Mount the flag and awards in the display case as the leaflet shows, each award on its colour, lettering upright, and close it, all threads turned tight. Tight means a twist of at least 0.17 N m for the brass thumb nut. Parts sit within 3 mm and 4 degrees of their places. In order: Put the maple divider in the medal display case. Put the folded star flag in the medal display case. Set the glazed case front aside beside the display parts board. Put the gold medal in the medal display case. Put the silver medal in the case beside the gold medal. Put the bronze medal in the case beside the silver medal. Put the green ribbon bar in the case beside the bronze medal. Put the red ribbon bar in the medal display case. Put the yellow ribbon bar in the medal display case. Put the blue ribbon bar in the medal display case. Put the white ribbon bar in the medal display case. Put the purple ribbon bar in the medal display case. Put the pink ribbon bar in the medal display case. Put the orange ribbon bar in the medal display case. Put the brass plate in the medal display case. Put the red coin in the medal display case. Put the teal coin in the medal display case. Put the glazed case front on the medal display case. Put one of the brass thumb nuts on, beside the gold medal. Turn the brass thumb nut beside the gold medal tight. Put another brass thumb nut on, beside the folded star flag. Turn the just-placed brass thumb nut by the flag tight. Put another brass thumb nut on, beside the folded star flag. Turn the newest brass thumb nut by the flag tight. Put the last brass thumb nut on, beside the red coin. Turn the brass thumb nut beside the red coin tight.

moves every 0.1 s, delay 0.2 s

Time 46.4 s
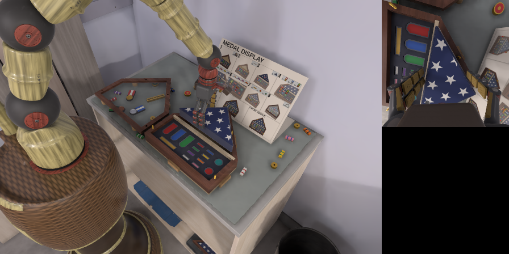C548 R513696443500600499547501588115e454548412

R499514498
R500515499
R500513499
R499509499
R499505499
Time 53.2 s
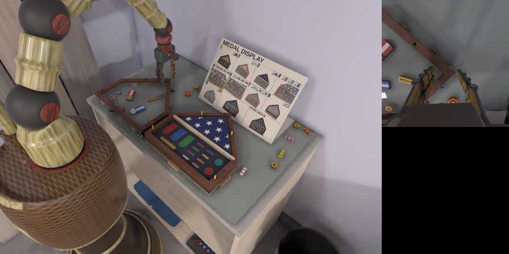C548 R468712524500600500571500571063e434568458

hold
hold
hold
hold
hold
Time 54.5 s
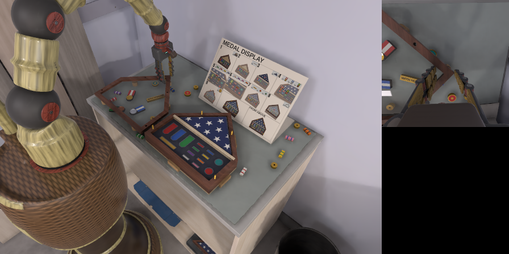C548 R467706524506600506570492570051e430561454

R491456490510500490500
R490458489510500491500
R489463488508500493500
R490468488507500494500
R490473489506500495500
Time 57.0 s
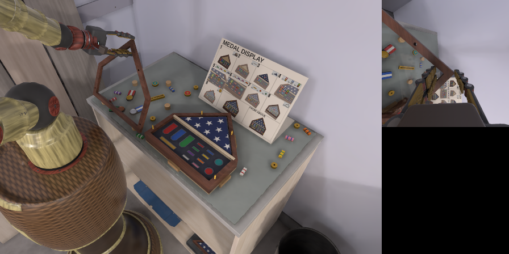C548 R435643491563546563532411533051e393550363

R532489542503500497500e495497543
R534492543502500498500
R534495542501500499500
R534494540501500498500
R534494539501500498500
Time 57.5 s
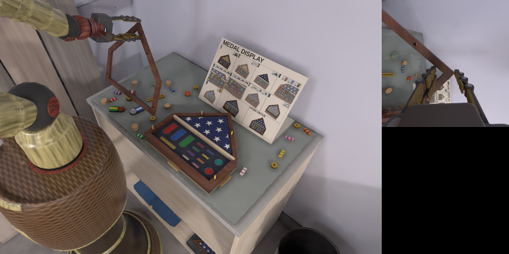C548 R442633503566536566525407525051e392550374

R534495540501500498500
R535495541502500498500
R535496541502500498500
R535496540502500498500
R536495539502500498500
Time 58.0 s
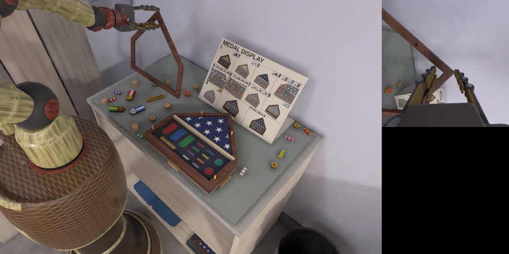C548 R461632527568530567521405521052e395556394

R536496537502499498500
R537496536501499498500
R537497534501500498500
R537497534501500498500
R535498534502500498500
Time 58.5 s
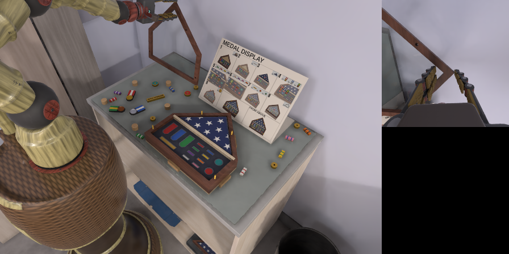C548 R479632548568524569517403517051e403564413

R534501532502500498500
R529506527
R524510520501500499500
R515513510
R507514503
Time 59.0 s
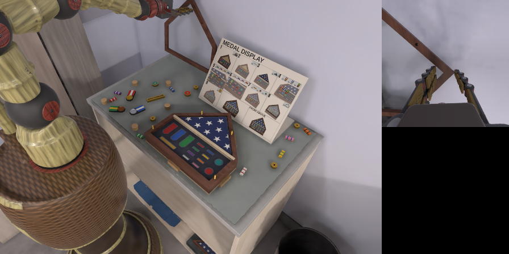C548 R496634565569520570514402514051e413574429

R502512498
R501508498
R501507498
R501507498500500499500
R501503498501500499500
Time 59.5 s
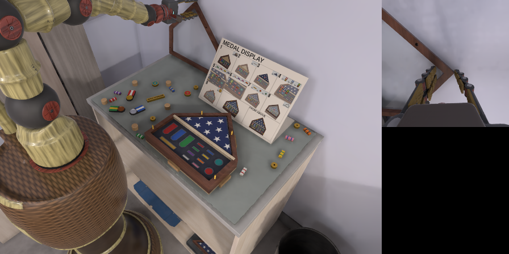C548 R500641569569519570513402513051e416580434

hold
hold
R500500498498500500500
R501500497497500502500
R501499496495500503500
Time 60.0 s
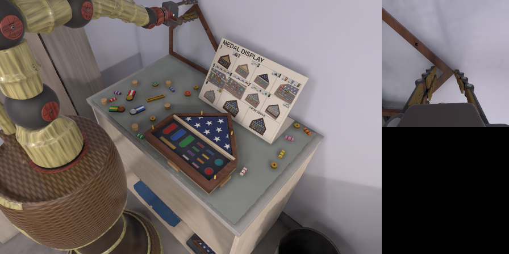C548 R501643569569518570513402512051e416582434

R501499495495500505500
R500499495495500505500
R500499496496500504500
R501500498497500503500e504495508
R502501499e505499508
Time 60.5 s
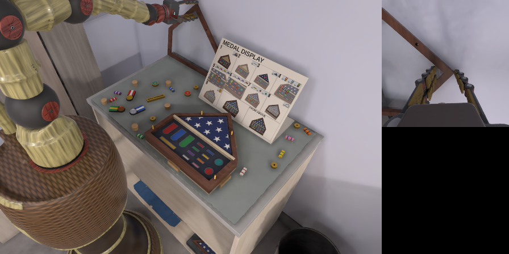C548 R501643568568524569518403516051e416579434

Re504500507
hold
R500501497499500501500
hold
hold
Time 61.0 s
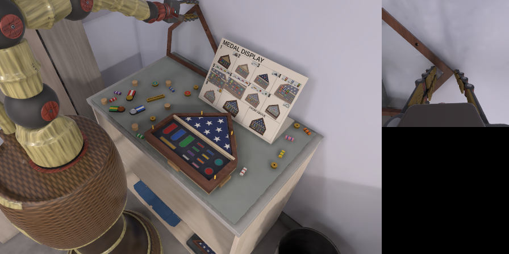C548 R502643568568526569519404518051e417577435

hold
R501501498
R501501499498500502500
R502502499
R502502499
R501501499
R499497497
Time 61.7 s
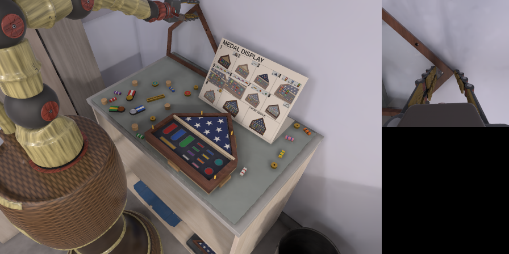C548 R502643569567528568520404519051e417577436

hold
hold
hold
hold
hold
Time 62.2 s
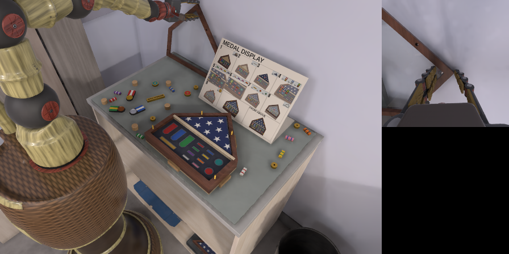C548 R502643569567528568521404519051e417577436

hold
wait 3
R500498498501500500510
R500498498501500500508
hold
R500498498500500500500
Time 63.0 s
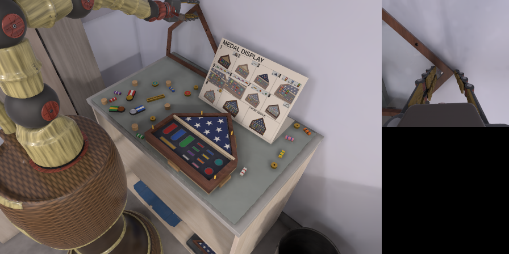C548 R502644569567528568521404519051e417576436

R500498498
hold
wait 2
R500498497
R497497495
R494495492
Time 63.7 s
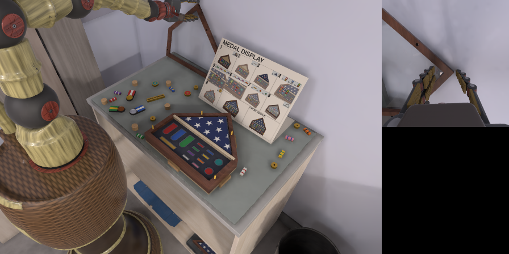C548 R502643569567528568521404519060e417576436

R491494489
R490493487
R488493485
R483496481500501502500
R474502474498502509500
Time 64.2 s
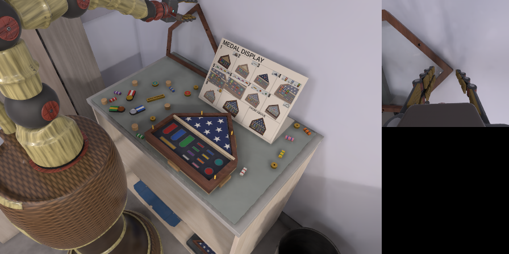C548 R500642566567528568521404519060e415574433

R464512466496503516482
R456522460495506522500
R452534458494508525500
R452540459493509526500
R453543460492509526500
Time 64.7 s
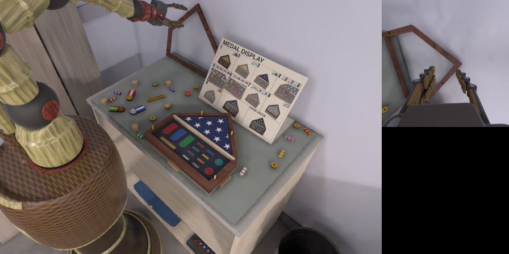C548 R484646552564543564539410521060e409563423

R454544461491510525500
R454545461491511525500
R454547461490512524500
R454547461490513523500
R454548462489514522500
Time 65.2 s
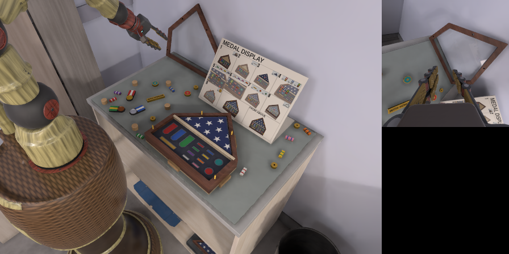C548 R460668533548574548576438520041e405548424

R455548463488515522500
R456549463487516522500
R458548464486516521500
R462544467485516520500
R469535473487515517500
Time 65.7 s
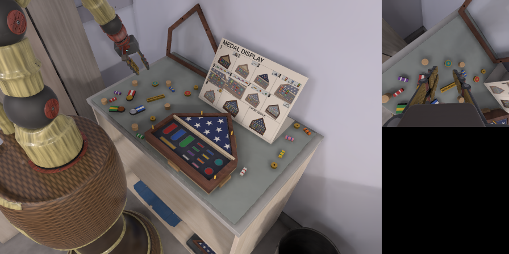C548 R437693515524594523596474507041e406543439

R478524481490512513500
R486514488493507509500
R493505494
R498501497499501502500
hold
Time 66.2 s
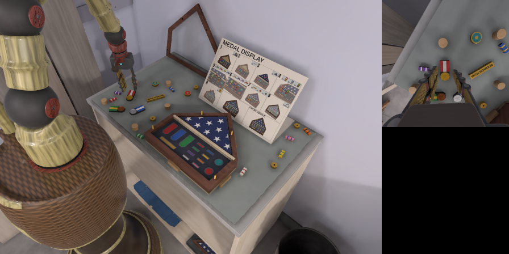C548 R423709504502600502599498488041e410549452

hold
hold
hold
hold
R502504499
R503510498500501500500
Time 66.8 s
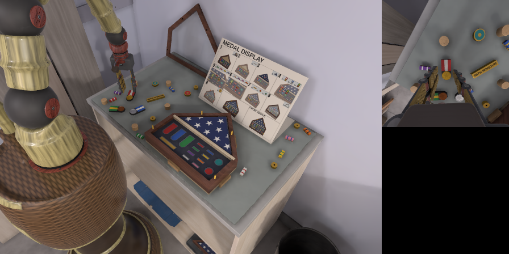C548 R422709504500600501599500487041e410550452

R502515498
R501515499
R500511499
R500506498500500500484
R500502498
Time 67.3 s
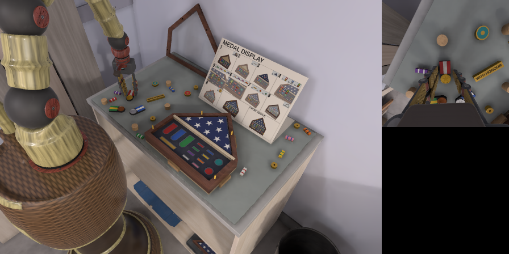C548 R423716504500600500599500486041e411554456

hold
hold
hold
hold
hold
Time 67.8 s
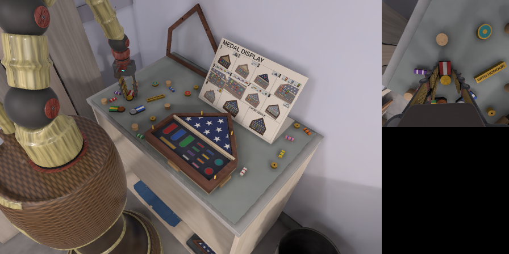C548 R423717504500600500599500486036e412555457

hold
R500497499500500500493
R501490498500500500504
R504482495500501500500
R514476483501506500500
R525475469501511501500
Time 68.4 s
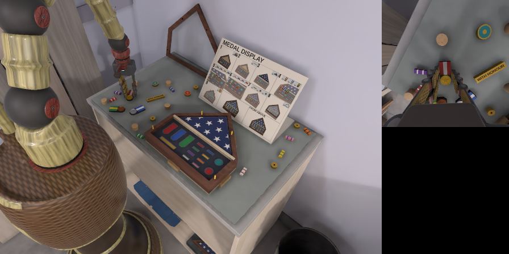C548 R423717504500600500599500486031e412555456

R536475456501514501500
R543477449500514501500
R546481446500514501500
R547485445499515501500
R547488444499515500500
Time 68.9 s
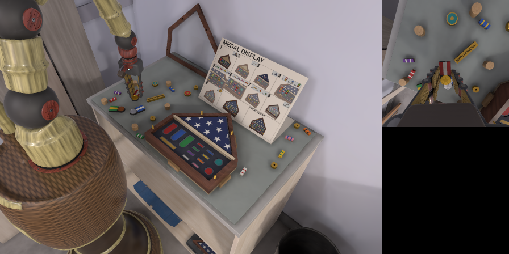C548 R434706491499600502596502471031e419543441

R547489443499514500500
R547491443500514500500
R547494443499515501500
R543499448499515501500
R536504456499513501500
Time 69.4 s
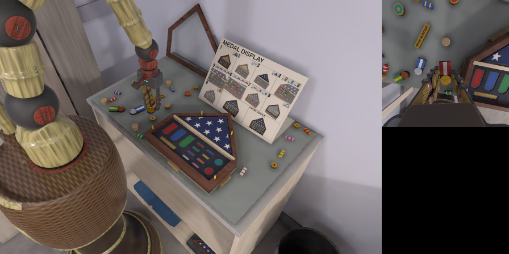C548 R459699460497600504584505446031e430537422

R525508469499510500500
R515510481499507500500
R506507491
hold
hold
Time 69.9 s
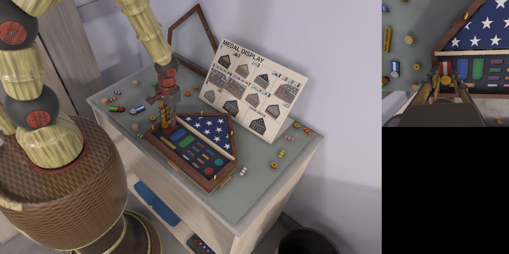C548 R475701441495600505571507430031e441539413

R499498500
hold
hold
hold
hold
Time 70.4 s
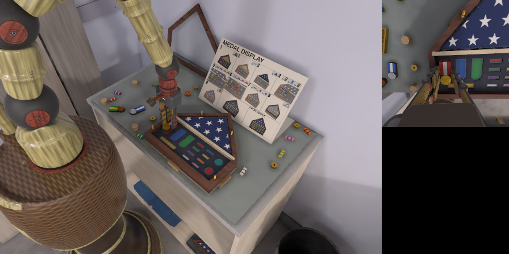C548 R476702440496600504571506430031e442539413

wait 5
R498501500
R498503500
R498507499
R499509499
R499508499
R499505499
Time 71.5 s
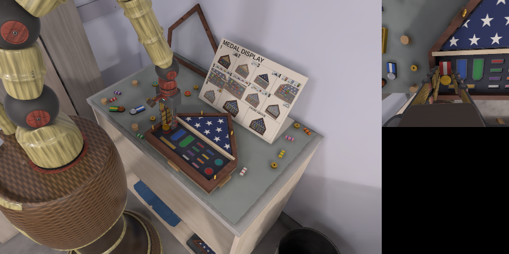C548 R475704441496600504571506430031e443540414

R499503499
R499502499
hold
hold
R499499499500500500510
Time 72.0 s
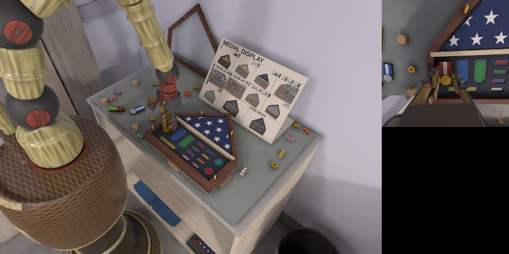C548 R475707441496600504571506430031e445543415

R499499499500500500504
hold
hold
hold
R499499499
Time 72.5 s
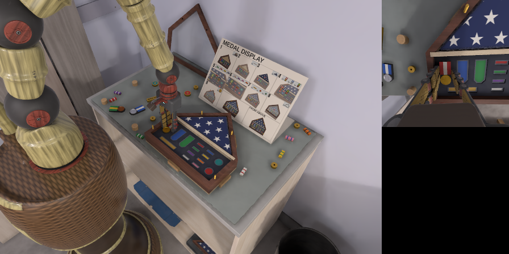C548 R475707441496600505571506430036e445543415

hold
hold
R500498499
R499492500
R497485502
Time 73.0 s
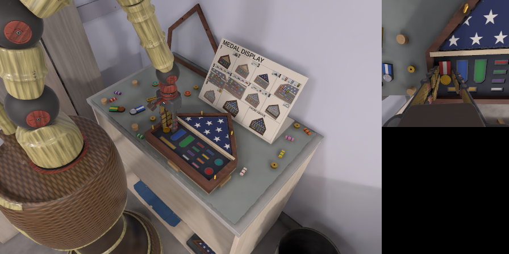C548 R475707440496600505571506430035e445543415

R488480509499501499500
R477480517499503499506
R465485530499505499500
R456491538499506499500
R451498542499506500500
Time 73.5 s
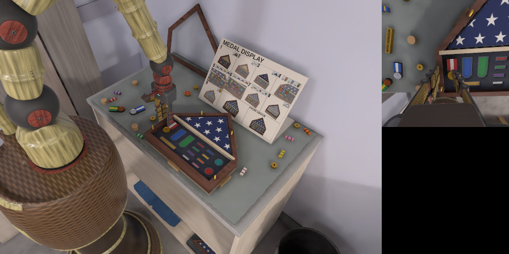C548 R470700445497600504569505428036e438538415

R450502542499506500500
R451506541500505500500
R453509539500505500500
R459513533500505500500
R467515526500505500500
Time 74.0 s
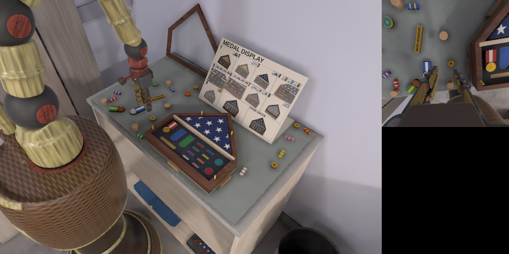C548 R446701467500600501562501421042e424537427

R479516517
R489514509501502501500
R496508502
R499502499
hold
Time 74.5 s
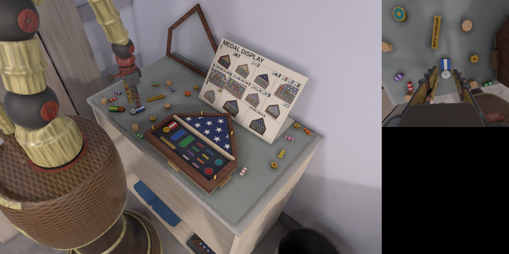C548 R434709477501600500557499418042e418543440

hold
hold
hold
hold
hold
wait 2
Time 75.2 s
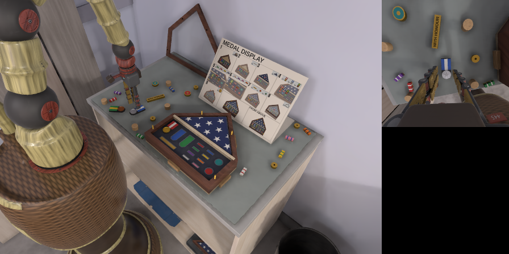C548 R434709477500600500557500418042e418544440

R501498498
hold
hold
R500499498
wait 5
R501505499
R502511499500501500500
R502516498
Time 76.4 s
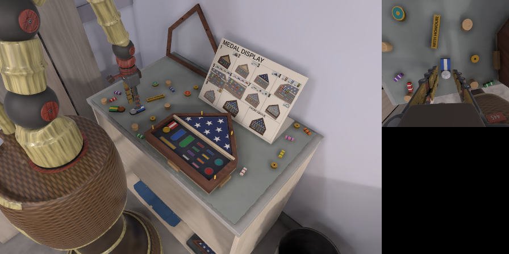C548 R434709477500600500557500418042e418544440

R502515499
R500512498
R500506499501500500484
R500502499
R500500498500500500500
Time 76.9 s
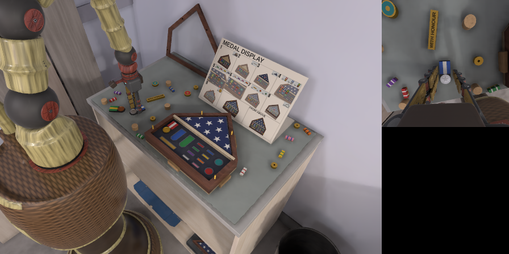C548 R435716477500600500556500417042e421549445

hold
hold
hold
hold
hold
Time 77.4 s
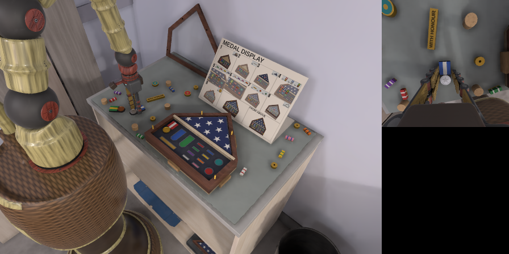C548 R435717477500600500556500417032e421550445

R500497499500500500493
R501491498500500500504
R502483497
R508475492500499500500
R517469484500498500500
